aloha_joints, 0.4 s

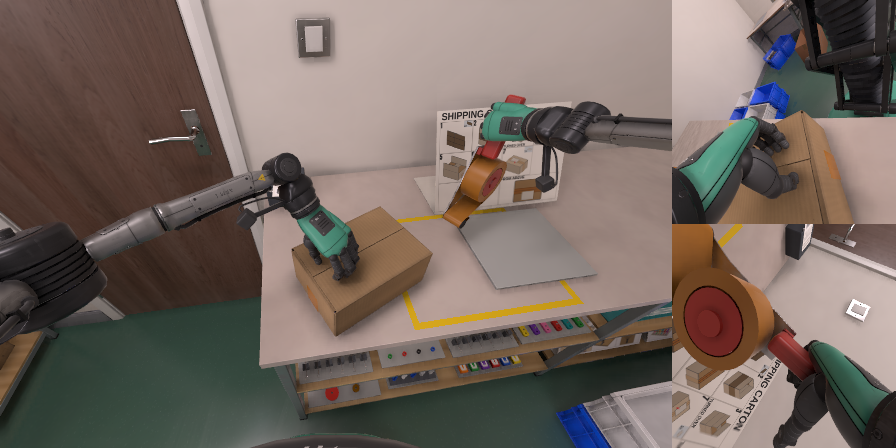R joints 105 53 -127 72 58 -1 -37, 714 -388 1110, 83 -44 -34, 40 90 -19, 43, tips -5 -17 117, 20 41 65, 5 40 65, -9 35 62, -20 33 61. L joints 63 27 -74 79 -79 79 93, 428 16 949, 6 -5 -100, 64 77 1, 39, tips 15 -20 124, 21 -73 125, 4 -76 126, -12 -76 122, -27 -79 109. Torso joints 372. Base. Head 0 45. Camera 90 -1 1431, 69 0 -72, 0 -100 0
[1.097, 0.464, -1.293, 1.377, -1.378, 1.375, 1.628, 0.41, 0.015, -0.020, 0.124, 0.021, -0.073, 0.125, 0.004, -0.076, 0.126, -0.012, -0.076, 0.122, -0.027, -0.079, 0.109, 1.832, 0.917, -2.223, 1.253, 1.007, -0.026, -0.640, 0.45, -0.005, -0.017, 0.117, 0.020, 0.041, 0.065, 0.005, 0.040, 0.065, -0.009, 0.035, 0.062, -0.020, 0.033, 0.061, 0.372, 0.000, 0.000, 0.000, 0.000, 0.786]

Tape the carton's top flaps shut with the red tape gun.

[1.092, 0.462, -1.298, 1.371, -1.386, 1.370, 1.624, 0.44, 0.015, -0.019, 0.124, 0.021, -0.075, 0.126, 0.004, -0.076, 0.126, -0.012, -0.077, 0.121, -0.027, -0.079, 0.109, 2.002, 0.742, -2.591, 1.201, 1.121, 0.150, -0.237, 0.44, -0.006, -0.016, 0.117, 0.022, 0.043, 0.062, 0.006, 0.041, 0.062, -0.010, 0.038, 0.058, -0.019, 0.034, 0.058, 0.372, 0.000, 0.000, 0.000, -0.001, 0.785]
